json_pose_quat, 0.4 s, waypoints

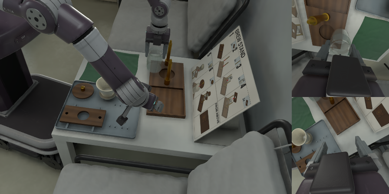R 590 -77 159, 8 58 -81, 99 -13 0, 92. L 523 223 130, -1 0 -100, -97 -26 1, 64. Base. Camera 743 -652 844, -18 65 -74, 94 34 6
{"right": {"position": [0.590, -0.077, 0.159], "rotation": [0.203, -0.714, -0.628, -0.232], "gripper": 0.092}, "left": {"position": [0.523, 0.223, 0.130], "rotation": [0.004, 0.794, -0.608, -0.001], "gripper": 0.064}, "base": [0.000, 0.000, 0.000]}

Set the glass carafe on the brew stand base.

{"right": {"rotation": [0.204, -0.714, -0.628, -0.232]}, "left": {"position": [0.570, 0.239, 0.120], "rotation": [-0.001, 0.798, -0.603, -0.001], "gripper": 0.059}}
